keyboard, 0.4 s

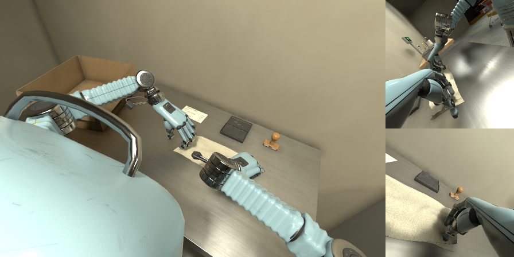R 208 544 367, 1 100 2, 78 -2 63, 18, tips 16 73 127, 25 107 127, 6 108 127, -11 105 123, -28 107 106. L -20 519 488, -4 100 2, -86 -5 51, 40, tips 16 -61 128, 24 -117 128, 7 -118 127, -11 -118 122, -28 -121 107. Camera 1462, 6 68 73, 100 -9 0

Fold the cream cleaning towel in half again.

R> a2 r1 s3 x18 thumb 0 8 -3 index 0 -8 0 middle 0 -6 0 ring 0 -7 0 little 0 -7 0
